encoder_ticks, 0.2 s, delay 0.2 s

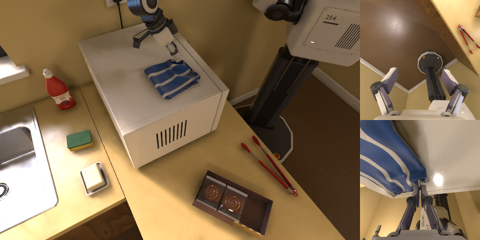R joints 160 58 73 -30 -94 48, 436 -572 314, -13 46 -88, -90 -42 -8, 3. L joints 155 0 86 0 -69 0, 564 248 400, 0 0 -100, 0 -100 0, 96. Torso joints 774. Camera 1034 -419 844, -54 -12 -84, -27 96 4
3867,2712,2883,1703,980,2594,3,3810,2051,3025,2046,1263,2047,96,774

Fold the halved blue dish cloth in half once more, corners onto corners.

3854,2697,2861,1719,969,2583,6,3810,2051,3025,2046,1264,2047,96,774
